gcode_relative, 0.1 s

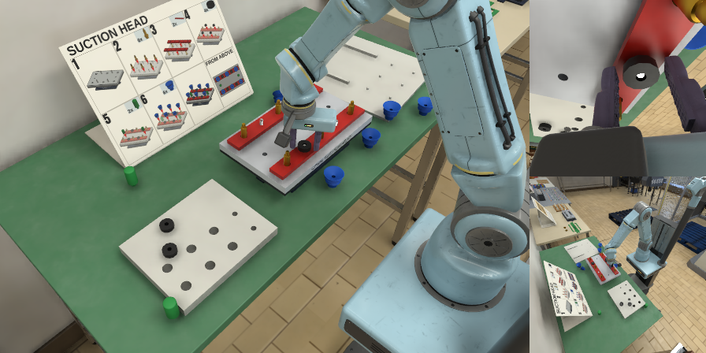R 462 10 108, 0 0 -100, -83 -55 0, 39. Base. Camera 31 583 769, 46 -50 -73, -74 -67 0

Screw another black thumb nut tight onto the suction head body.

G91 G1 X-3.8 Y2.3 Z0.1 A-0.1 B0.0 C12.1 S38.7
